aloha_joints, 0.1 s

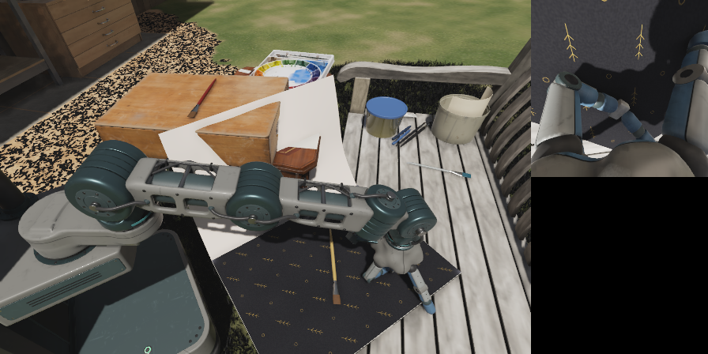R joints 31 3 89 20 -17 65 -20, 705 -355 4, 15 5 -99, 99 3 15, 15, tips 0 -16 128, 124 0 138, 0 18 128, -120 0 142. Torso joints 255. Camera 290 -564 705, 30 66 -69, 88 -47 -6
[0.538, 0.050, 1.545, 0.351, -0.295, 1.129, -0.347, 0.09, 0.000, -0.016, 0.128, 0.124, 0.000, 0.138, 0.000, 0.018, 0.128, -0.120, 0.000, 0.142, 0.255]

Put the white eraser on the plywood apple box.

[0.548, 0.031, 1.575, 0.306, -0.278, 1.143, -0.355, 0.00, 0.000, -0.014, 0.126, 0.116, 0.000, 0.145, 0.000, 0.013, 0.125, -0.114, 0.000, 0.146, 0.255]
